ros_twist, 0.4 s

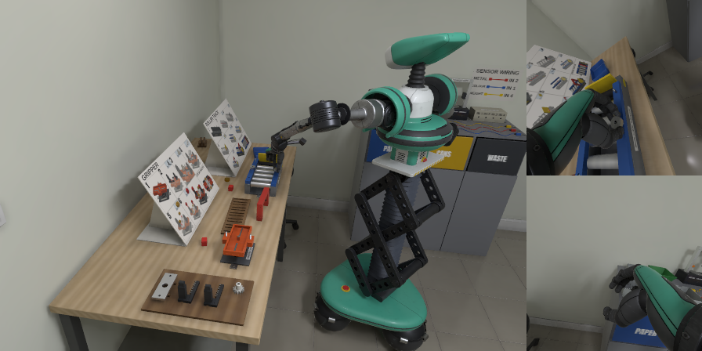R 460 -399 1046, 61 -6 -79, 41 -82 38, 36, tips 15 21 124, 24 73 125, 6 73 125, -10 40 66, -21 39 60. L 401 378 921, 1 1 -100, -83 56 0, 17, tips 16 -30 124, 23 -62 125, 6 -63 124, -10 -42 56, -22 -42 51. Base. Camera -689 1448 1686, 66 -59 -47, -66 -75 3

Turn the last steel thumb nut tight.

right_twist: {linear: {x: 0.000, y: 0.000, z: 0.000}, angular: {x: 0.00, y: 0.00, z: 0.00}}
right_gripper: {position: 0.036}
right_thumb: {thumb_x: 0.000, thumb_y: 0.000, thumb_z: 0.000}
right_index: {index_x: 0.000, index_y: 0.000, index_z: 0.000}
right_middle: {middle_x: 0.000, middle_y: 0.000, middle_z: 0.000}
right_ring: {ring_x: 0.000, ring_y: 0.000, ring_z: 0.000}
right_little: {little_x: 0.000, little_y: 0.000, little_z: 0.000}
left_twist: {linear: {x: -0.003, y: -0.001, z: 0.000}, angular: {x: -0.02, y: -0.01, z: -1.63}}
left_gripper: {position: 0.002}
left_thumb: {thumb_x: -0.003, thumb_y: -0.002, thumb_z: 0.000}
left_index: {index_x: 0.000, index_y: 0.000, index_z: 0.000}
left_middle: {middle_x: 0.000, middle_y: 0.000, middle_z: 0.000}
left_ring: {ring_x: 0.000, ring_y: 0.000, ring_z: 0.000}
left_little: {little_x: 0.000, little_y: 0.000, little_z: 0.000}
cmd_vel: {linear: {x: 0.000, y: 0.000}, angular: {z: 0.000}}
